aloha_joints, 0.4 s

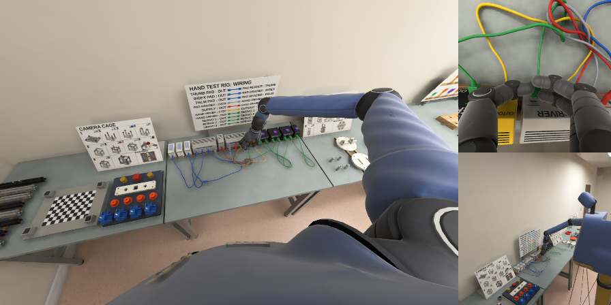R joints 74 47 -100 92 -59 -10 37, 783 -296 44, 10 13 -99, -9 99 12, 0, tips 0 -12 158, 15 5 157, -15 17 163. Torso joints 872. Base. Head -12 52. Camera 131 -23 880, 60 -12 -79, -21 -98 0
[1.296, 0.818, -1.747, 1.605, -1.033, -0.179, 0.647, 0.00, 0.000, -0.012, 0.158, 0.015, 0.005, 0.157, -0.015, 0.017, 0.163, 0.872, 0.000, 0.000, 0.000, -0.208, 0.907]

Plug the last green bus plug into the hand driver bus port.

[1.297, 0.813, -1.745, 1.594, -1.035, -0.174, 0.641, 0.00, 0.000, -0.006, 0.154, 0.015, 0.005, 0.157, -0.015, 0.005, 0.156, 0.872, 0.000, 0.000, 0.000, -0.208, 0.907]
